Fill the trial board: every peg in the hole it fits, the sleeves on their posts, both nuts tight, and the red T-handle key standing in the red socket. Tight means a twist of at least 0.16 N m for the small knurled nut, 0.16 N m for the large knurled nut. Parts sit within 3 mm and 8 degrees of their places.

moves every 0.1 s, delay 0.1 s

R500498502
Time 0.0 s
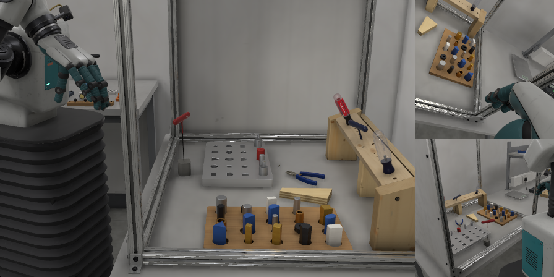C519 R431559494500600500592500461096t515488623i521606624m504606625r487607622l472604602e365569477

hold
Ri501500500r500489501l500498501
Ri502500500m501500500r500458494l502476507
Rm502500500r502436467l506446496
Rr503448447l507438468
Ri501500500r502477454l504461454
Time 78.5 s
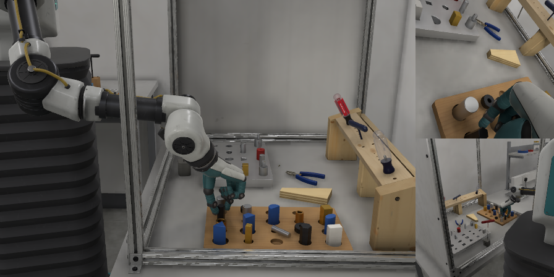C519 R505620489500600500581500559006t515531624i516561626m506543574r490540566l479539560e411549488

Rt500502500i500494500
Rt500505498i501495498m500500499r500500499
Rt501511496i502491496m500500497r500500497l500500498
Rt501516494i502487494l501500497
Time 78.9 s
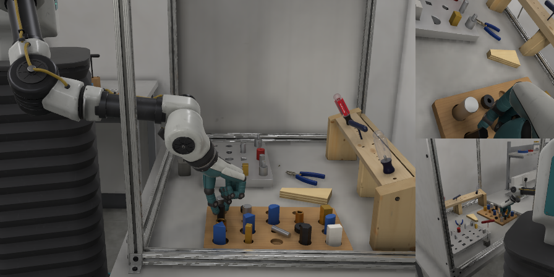C519 R505620489500600500581500559004t515532625i516558626m506543574r490540566l479539560e411549488

Rm500500497r500500497
Rt501514496m500500497r500500497l501501497
R500494501m500500497r500500497
R499487501m500500497r500500497l500500498
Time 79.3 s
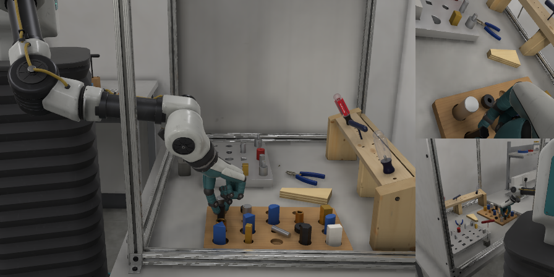C519 R505620489500600500581500559002t515534624i516559625m506544570r490540562l479540556e411549488

R499478501t502514496m500500497r500500497l500500498
R499470502
R500468506m500500497r500501497l500501498
R502470513500499500500
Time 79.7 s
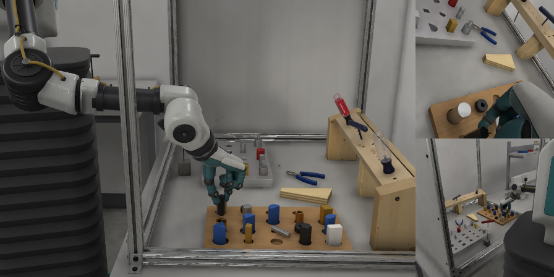C519 R505611490500600500581500559002t515534624i516559625m506544567r490540559l479540554e409543482

R505478523500497500500m500500497l500501498
R508488531500496500500
R509496540500495500500m500501498r500501499l500501499
R510498546500493500500
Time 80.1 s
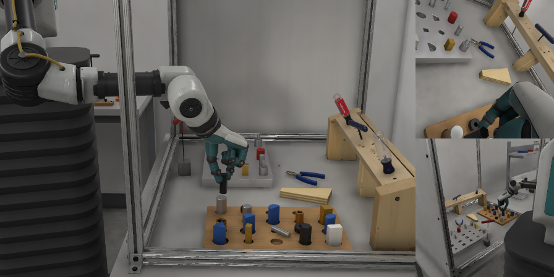C519 R508604499500600500578500562002t515534624i516559625m507544564r490541557l478541552e411547486

R511498549500493500500
R512498549500493500500r499502499
R511498551500493500500
R510498550500493500500
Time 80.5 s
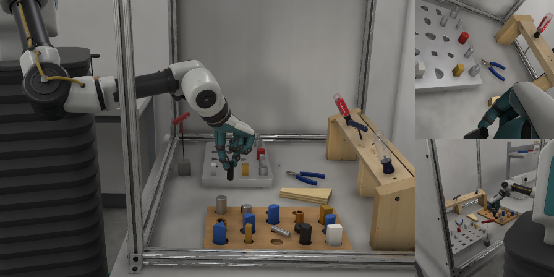C519 R513604520500600500571500570003t515534624i516559625m507545563r490542556l478542551e418559502

R510498550500493500500
R510498549500493500500
R510499550500493500500
R510499551500493500500
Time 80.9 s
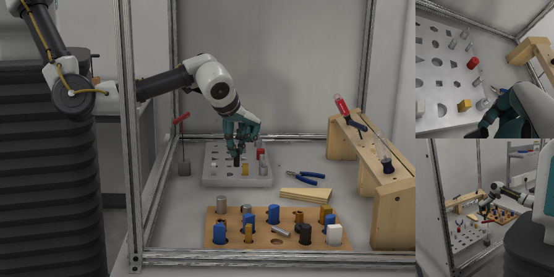C519 R518604540500600500564500577003t515534624i516559625m507545563r490543556l478542551e426565522

R509498548499494499500
R509497545500494499500
R507502537500495500500
R505509528500496500500
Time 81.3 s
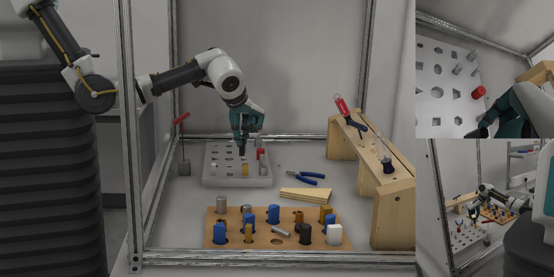C519 R522604560500600500556500583003t515534624i516559625m507545563r490543556l478542551e433565539

R502514517
R500515508500499499500
R499514502
R498512500
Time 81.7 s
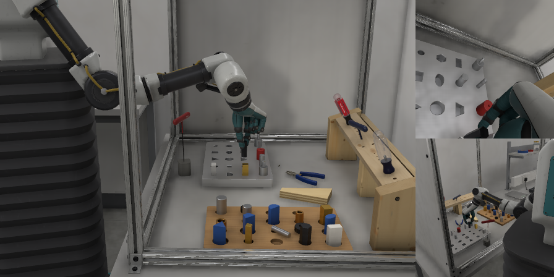C519 R523610566500600500554500584003t515534624i516559625m507545563r490543556l478542551e433565543

R498508500500500500500
R499503501
hold
hold
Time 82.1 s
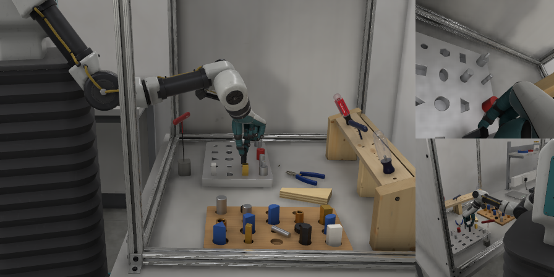C519 R523614566500600500554500584003t515534624i516559625m507545563r490543556l478542551e433565543

hold
R499499500
R500500500501500500500
R500501500501501499500
R500501500
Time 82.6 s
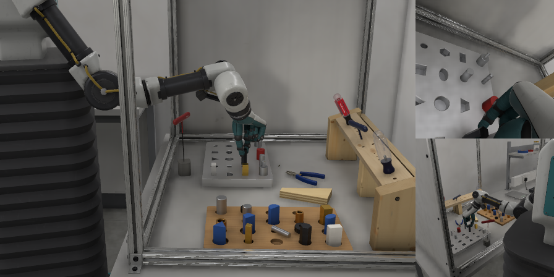C519 R524615566501600501554499584003t515534624i516559625m507545563r490543556l478542551e433565543

R499502500
R499502500
R499502501
R499503501
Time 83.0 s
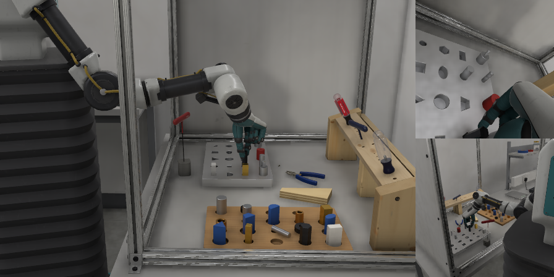C519 R524616565501600501554499584003t515534624i516559625m507545563r490543556l478542551e433565543

R499504501
R499505501
R499504501
R499504501
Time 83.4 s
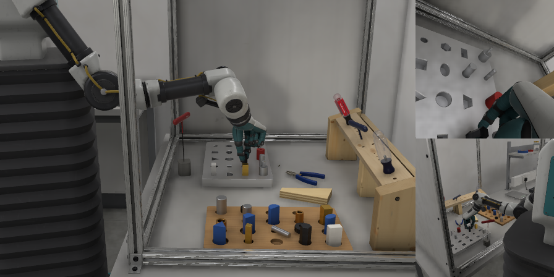C519 R524619566501600501554499584003t515534624i516559625m507545563r490543556l478542551e433565543

R499502501
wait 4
Rt501507498i501493498
Rt500501500i500499500
Rt500498500i500502500
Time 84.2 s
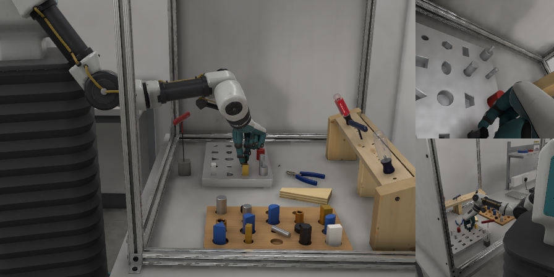C519 R524620566501600501554499584005t515532625i516560626m507545563r490543556l478542551e434565543

Rt500496500i499504500
Rt500494500i499506500m500500502r500499502l500499501
Ri499506500m500500504r501497503l500500503
Rt500497500i500504500m500499504r500498506l500499504
Rm500499507r500499504
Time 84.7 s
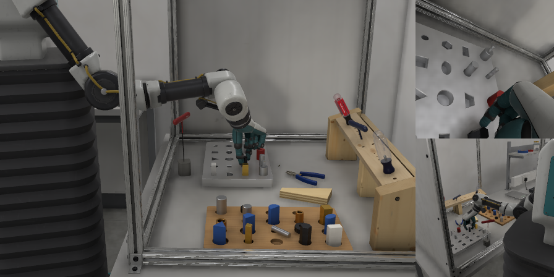C519 R524620566501600501554499584013t515527625i515566625m507545566r490540559l478541554e434565543

Rm500500504r500500503l501498505
Rm500501504r500500502l501498503
Rm500500502r500500502l501499503
Rm500500502r500500502l500500502
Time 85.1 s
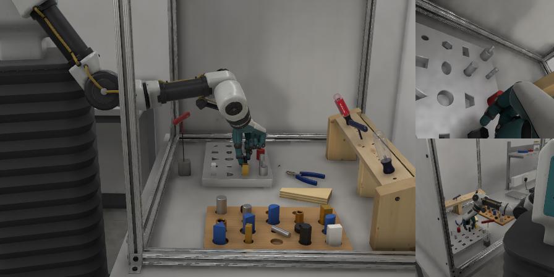C519 R524620566501600501554499584014t515527624i515567625m507544572r490540563l479539559e434565543

Rm499500502r500500502
R499494500t500495500i499505500r500500502l500500501
R499488500m500500502r500500502
R498480498i500504500
R497474495500499500500
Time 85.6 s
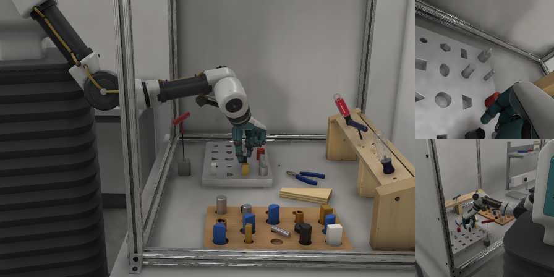C519 R524616565501600501554499584020t515522624i515571625m506544574r490540566l478539560e433565543

R495476487500498500500
R493486475500497501500
R490494464500497501500
R489497457500496500500
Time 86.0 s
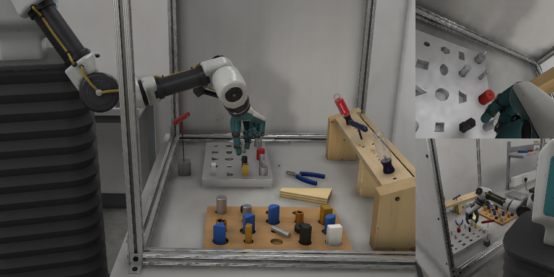C519 R521610556501600501552499586021t515522624i515571625m507544574r490540566l479539560e432565533

R487498454500495500500
R487499452500495500500
R487498452500496500500
R487498453500496501500
